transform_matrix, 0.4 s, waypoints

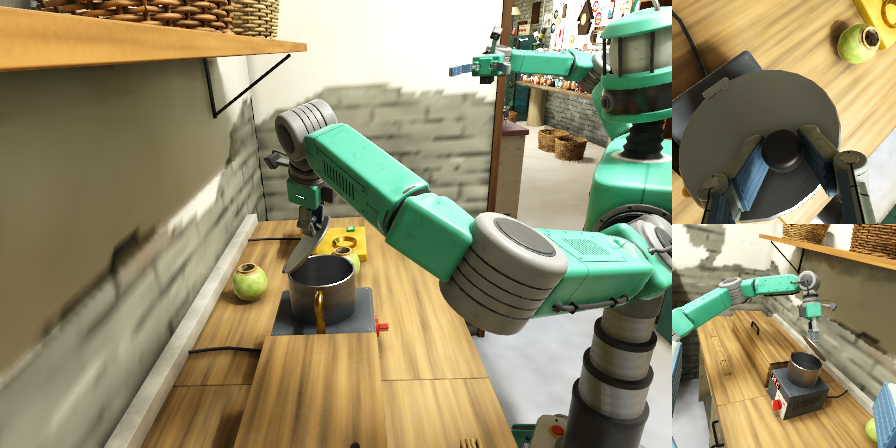R 415 -98 1403, -9 99 -7, 100 9 -1, 116. L 520 472 1178, 32 -35 -88, 13 -90 41, 23. Base. Camera 43 1036 1476, 56 -74 -38, -81 -58 -6
right matrix: 0.002 0.996 -0.092 0.415 0.072 0.092 0.993 -0.098 0.997 -0.008 -0.072 1.403; gripper: 0.116
left matrix: 0.939 0.126 0.321 0.520 0.242 -0.904 -0.352 0.472 0.246 0.408 -0.879 1.178; gripper: 0.023
base: 0.000 0.000 0.000

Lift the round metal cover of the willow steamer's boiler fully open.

right matrix: 0.002 0.996 -0.093 0.414 0.072 0.092 0.993 -0.099 0.997 -0.008 -0.072 1.403
left matrix: 0.883 0.349 0.314 0.566 0.463 -0.756 -0.462 0.504 0.076 0.553 -0.830 1.199; gripper: 0.020
